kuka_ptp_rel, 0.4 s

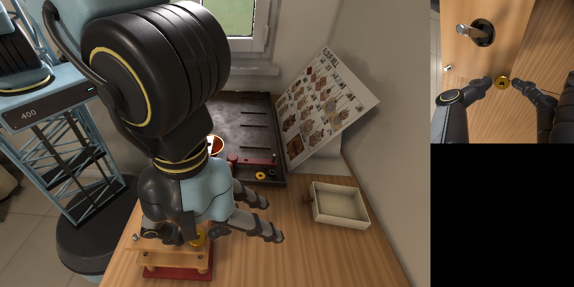R joints 11 39 11 91 -9 51 -41, 786 -36 1025, 0 1 -100, 72 70 1, 36, tips 0 -31 176, 30 122 159, 0 28 178, -30 125 157. Torso joints 555. Camera 912 -141 1364, -46 60 -66, 81 59 -3

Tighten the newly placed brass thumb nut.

PTP_REL {A1 6.58, A2 1.59, A3 9.82, A4 -0.32, A5 -8.05, A6 1.60, A7 -35.59}
GRIP(36.2)
